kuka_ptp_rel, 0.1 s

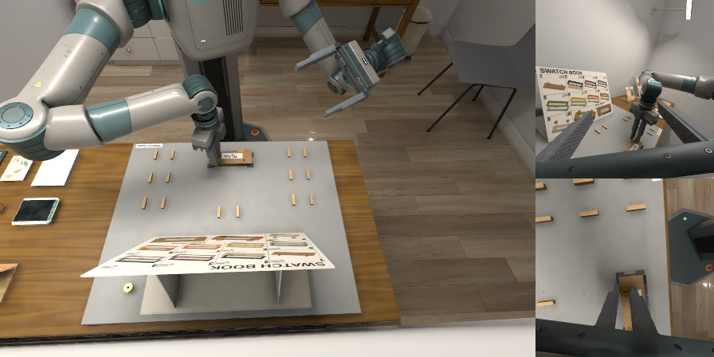R joints 82 43 -94 135 -101 88 -138, 426 -170 43, 0 0 -100, -77 64 0, 20. L joints 28 26 -1 122 -75 76 -9, 512 100 284, 9 -99 -7, -91 -11 39, 128. Torso joints 657. Base. Camera 925 -255 722, -45 25 -86, 45 89 2

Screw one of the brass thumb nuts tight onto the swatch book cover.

R: PTP_REL {A1 -0.78, A2 -0.05, A3 0.84, A4 0.01, A5 -0.22, A6 0.68, A7 11.92}
R: GRIP(11.8)
